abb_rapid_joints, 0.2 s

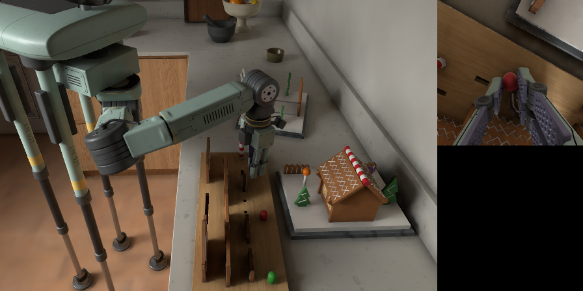R joints 52 106 -74 108 -69 100 0, 669 39 65, 0 0 -100, 87 -50 0, 18. Torso joints 618. Base. Camera 977 -648 682, -43 69 -59, 85 53 0
MoveAbsJ [52.1,106.1,-73.5,107.9,-69.3,99.8,0.1], vmax, fine, tool0;
g_MoveTo 18.1;
Set_torso [617.7];
Set_base [0.0,0.0,0.0];

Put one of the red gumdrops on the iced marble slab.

MoveAbsJ [47.0,109.6,-73.0,108.1,-65.9,98.8,11.5], vmax, fine, tool0;
g_MoveTo 15.5;
Set_base [0.1,0.2,0.0];
